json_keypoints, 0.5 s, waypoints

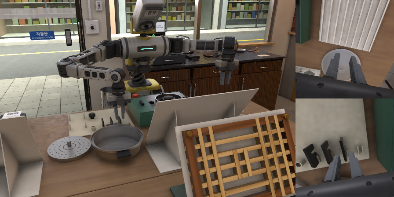R 406 -240 51, 0 0 -100, 1 100 0, 20. L 432 333 174, -1 0 -100, 1 100 0, 24. Base. Camera 1477 -443 564, -89 29 -36, 31 95 -1
{"right": {"points": [406.1, -240.2, 171.4, 406.4, -260.4, 51.4, 406.6, -220.1, 51.4]}, "left": {"points": [432.4, 333.1, 293.8, 432.1, 355.3, 173.9, 431.5, 311.6, 173.8]}, "base": [0.0, 0.0, 0.000]}

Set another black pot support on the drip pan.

{"right": {"points": [407.1, -240.1, 154.4, 406.4, -260.3, 34.5, 406.6, -220.0, 34.4]}, "left": {"points": [432.4, 333.1, 293.8, 432.1, 355.4, 173.9, 431.5, 311.6, 173.8]}}
